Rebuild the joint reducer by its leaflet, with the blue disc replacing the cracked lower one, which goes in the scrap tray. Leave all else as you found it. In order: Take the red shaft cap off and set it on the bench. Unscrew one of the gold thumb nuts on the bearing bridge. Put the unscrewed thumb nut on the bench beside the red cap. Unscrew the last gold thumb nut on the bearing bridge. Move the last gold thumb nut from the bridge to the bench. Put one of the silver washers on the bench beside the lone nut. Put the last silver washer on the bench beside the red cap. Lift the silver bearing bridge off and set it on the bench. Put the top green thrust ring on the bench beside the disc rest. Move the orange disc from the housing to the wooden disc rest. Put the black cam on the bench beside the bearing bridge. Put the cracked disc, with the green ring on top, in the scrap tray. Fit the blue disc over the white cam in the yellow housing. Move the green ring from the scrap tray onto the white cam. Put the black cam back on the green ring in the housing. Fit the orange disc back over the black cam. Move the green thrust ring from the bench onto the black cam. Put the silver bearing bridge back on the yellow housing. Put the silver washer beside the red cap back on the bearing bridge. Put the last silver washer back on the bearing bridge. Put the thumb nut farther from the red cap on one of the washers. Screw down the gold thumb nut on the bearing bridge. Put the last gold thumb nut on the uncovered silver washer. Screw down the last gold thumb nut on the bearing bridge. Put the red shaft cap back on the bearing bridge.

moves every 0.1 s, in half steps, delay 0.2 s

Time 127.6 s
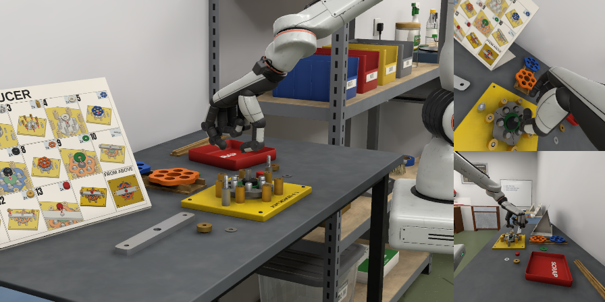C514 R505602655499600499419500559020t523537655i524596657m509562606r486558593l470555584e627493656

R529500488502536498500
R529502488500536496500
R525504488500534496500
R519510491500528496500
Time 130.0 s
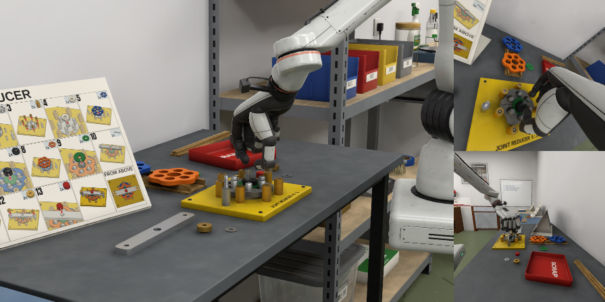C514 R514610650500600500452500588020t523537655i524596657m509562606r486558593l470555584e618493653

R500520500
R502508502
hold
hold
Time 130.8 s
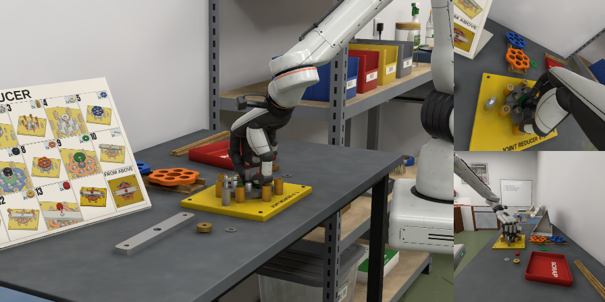C514 R513617649501600500452500588018t524538655i524594657m509562606r486558593l470555584e613494651

Rt499498500i500495500
Ri500495500
R500500502t500503498i500497498m500500499
Ri501497498m500500497r500500498l500500498
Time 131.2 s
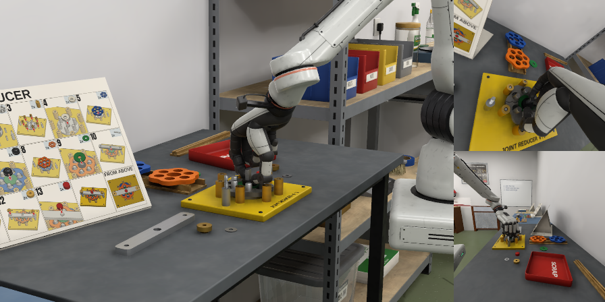C514 R513617649501600500452500588014t524539655i525588657m509562605r486558593l470555584e613493651

Rt501506499i501496498m500500496r500500497l500501497
Rm500500496r500500496l500501497
Rt501506499i501495499m500500497r500501497l501501497
Rt501507498i501494498m500500497r500501497
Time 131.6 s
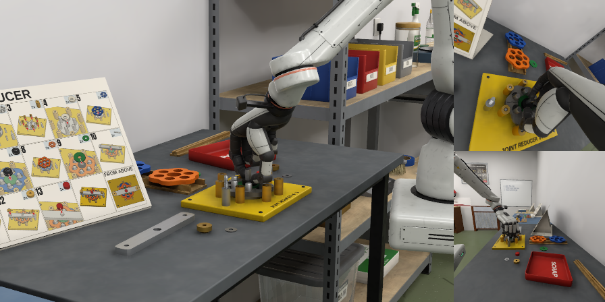C514 R513617649501600500452500588014t524540655i525587656m509562602r486558591l470556582e613494651

Rl500500498
Rt501508497i501493497m500500498r499500498l500500498
Rt501509497i501492497m500500498r499500498
R500498500
R500492500
R500482502t501510496i502491496m500501498r500501498l501501498
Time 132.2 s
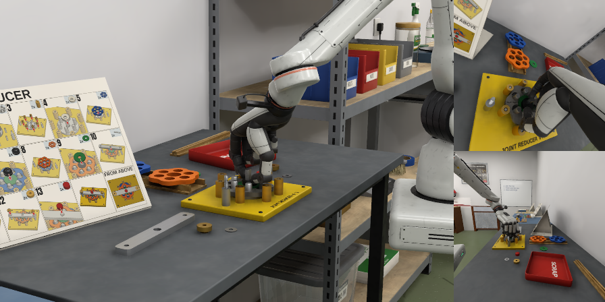C514 R513617649501600500452500588013t524540655i525587657m509562597r486558586l469557578e613493651

R500472502m500501496r500501497l501501497
R500466500t501511496i502490495m500500496r500501496l501501497
R500462500t501512495i501489494m500501496r500501497l500501497
R498460498t502513495i502488494r500501497
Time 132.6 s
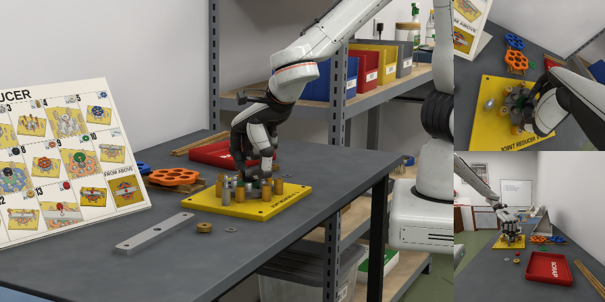C514 R513614649500600500452500588014t524540655i525587657m509563594r486559584l470558576e615493652

R495458488r500502498
R492464477t501514495i502487494
R481478453t501515494
R473494434i502486493
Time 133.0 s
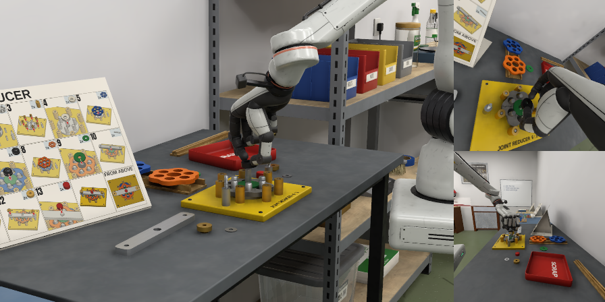C514 R513606648500600500452500588014t524540655i525587657m509564591r486560581l469559573e618493653

R466500418t502516494i503485493m500500499
R463502412t502516493
R463506410l500501499
R463512412i503485492r499501499
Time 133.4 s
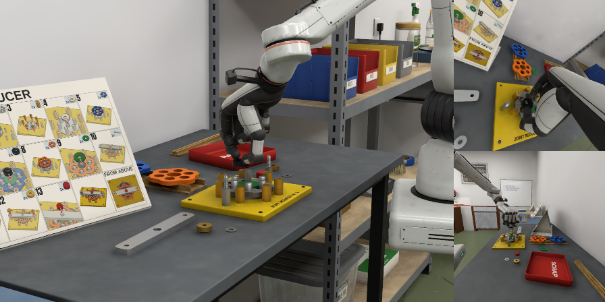C514 R507603634500600501452499588014t524540655i525587657m509564590r486561580l469559573e611494648

R463524412
R466534414
R468540418
R468542420
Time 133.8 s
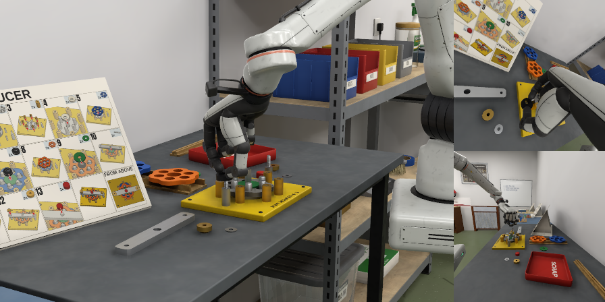C514 R498606615501600501452499588014t525541655i525587657m509564590r485561580l469560572e598499638

R466542420
R468540422
R471536432
R478532447
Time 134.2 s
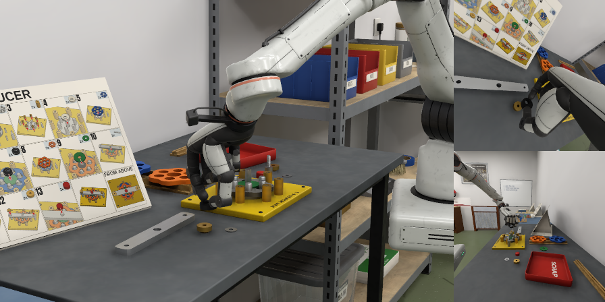C514 R491615596501600501452499588014t525541655i525587657m509564590r485561580l468560572e586508625

R486530467
R493528484
R498522498
R502516502
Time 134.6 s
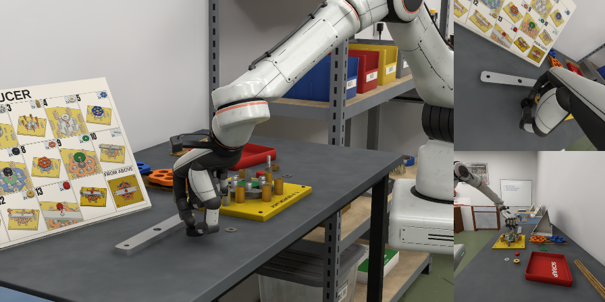C514 R486623584501600501452499588014t525541655i525587657m509564590r485561580l468560572e579516617

R502506502
hold
hold
Rt500512495i501489495
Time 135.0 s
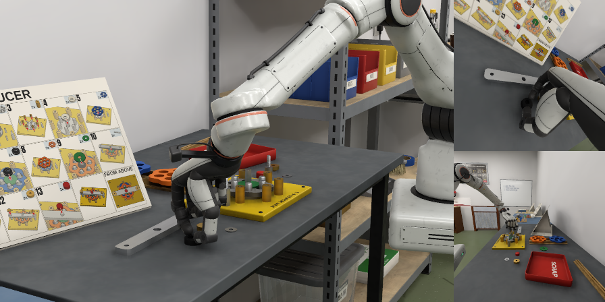C514 R485626583500600500452500588014t525540655i526587657m509564590r485561580l468560572e578518616

R502502502t500504499i500497499
R502496502t500499500i500501500
R502490502t500498500
R502482502t500497500i500502500
R502478502t499495500i499507500m500499505r500498503l501498503
